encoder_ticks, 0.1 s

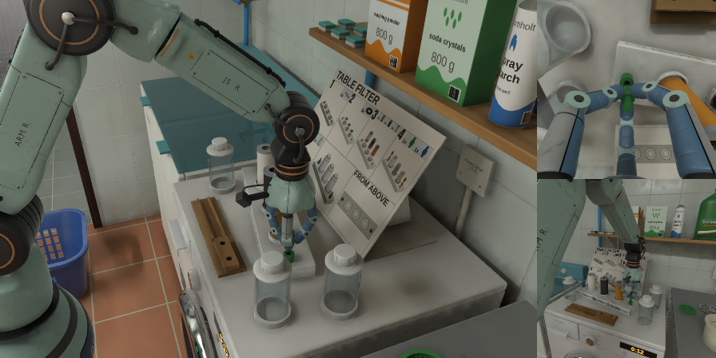R joints 9 14 104 2 52 -71, 442 -73 89, 0 0 -100, 50 87 0, 11, tips 0 -12 146, 12 7 146, -13 8 146. Torso joints 205. Base. Camera 169 -694 659, 29 79 -54, 94 -35 0
2153,2211,3226,2071,2640,1246,11,0,-12,146,12,7,146,-13,8,146,205,0,0,2048

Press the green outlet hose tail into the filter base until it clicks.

2154,2215,3234,2072,2629,1244,0,0,7,135,-10,-6,130,10,-5,130,205,0,0,2048
